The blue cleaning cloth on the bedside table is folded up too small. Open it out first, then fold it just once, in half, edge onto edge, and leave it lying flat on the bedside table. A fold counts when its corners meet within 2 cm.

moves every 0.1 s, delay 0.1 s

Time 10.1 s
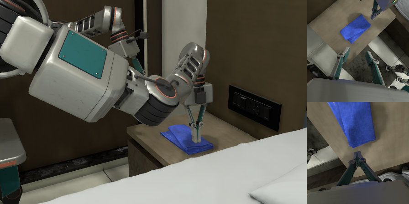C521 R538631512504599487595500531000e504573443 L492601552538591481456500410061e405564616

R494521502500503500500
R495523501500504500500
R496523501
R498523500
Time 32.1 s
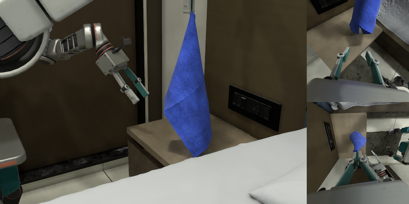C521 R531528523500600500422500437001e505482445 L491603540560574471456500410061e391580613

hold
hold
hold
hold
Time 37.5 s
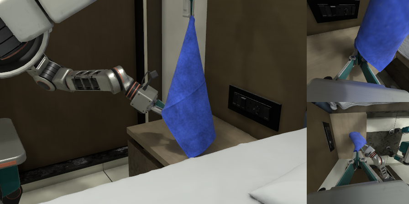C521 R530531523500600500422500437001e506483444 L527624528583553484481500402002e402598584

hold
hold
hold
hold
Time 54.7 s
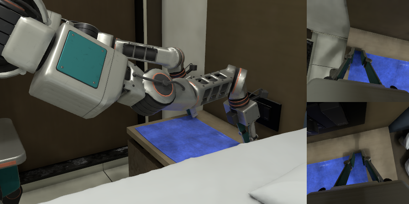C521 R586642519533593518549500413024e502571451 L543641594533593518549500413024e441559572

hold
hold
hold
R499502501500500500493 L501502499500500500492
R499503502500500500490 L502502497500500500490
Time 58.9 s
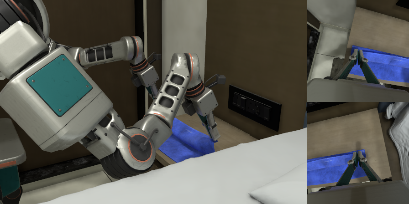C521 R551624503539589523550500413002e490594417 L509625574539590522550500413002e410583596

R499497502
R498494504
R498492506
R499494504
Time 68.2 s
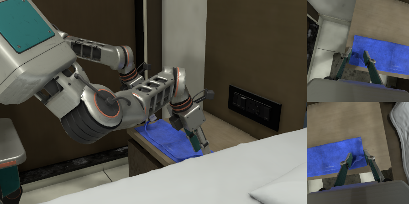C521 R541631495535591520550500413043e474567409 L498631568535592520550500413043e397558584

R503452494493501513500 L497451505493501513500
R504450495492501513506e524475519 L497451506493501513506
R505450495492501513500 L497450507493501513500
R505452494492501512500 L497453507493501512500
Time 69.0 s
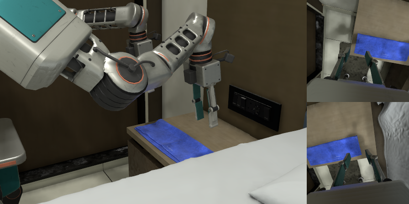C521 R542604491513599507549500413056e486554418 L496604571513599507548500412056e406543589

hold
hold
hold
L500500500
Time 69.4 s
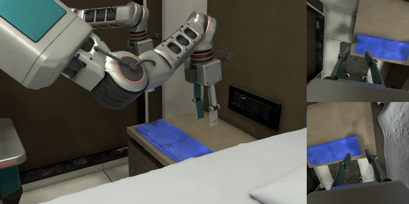C521 R543604491512599507549500413056e487553419 L497604571513599507548500412056e407543589

hold
hold
hold
hold
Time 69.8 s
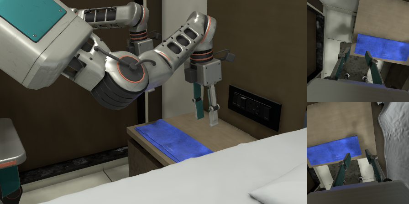C521 R543604491512599507549500413056e487553419 L497604571513599507548500412056e407543589

hold
hold
hold
hold
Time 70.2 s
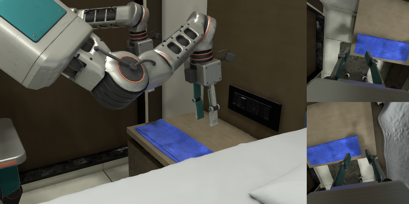C521 R543604491512599507549500413056e487553419 L497604571513599507548500412056e407543589

done
